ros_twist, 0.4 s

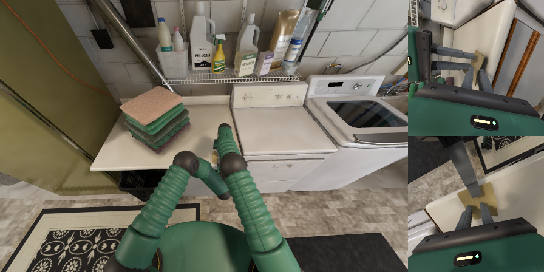R 636 -91 31, 1 0 -100, 8 100 0, 24. L 585 -79 26, 91 6 -42, -42 -3 -91, 16. Base. Head 4 49. Camera 113 -23 836, 65 6 -76, 7 -100 -2

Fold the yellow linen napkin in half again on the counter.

right_twist: {linear: {x: -0.002, y: -0.002, z: -0.032}, angular: {x: 0.00, y: 0.01, z: 0.00}}
right_gripper: {position: 0.024}
left_twist: {linear: {x: 0.001, y: 0.000, z: -0.002}, angular: {x: 0.00, y: 0.01, z: -0.01}}
left_gripper: {position: 0.016}
cmd_vel: {linear: {x: 0.000, y: 0.000}, angular: {z: 0.000}}
head: {pan: 0.00, tilt: 0.00}
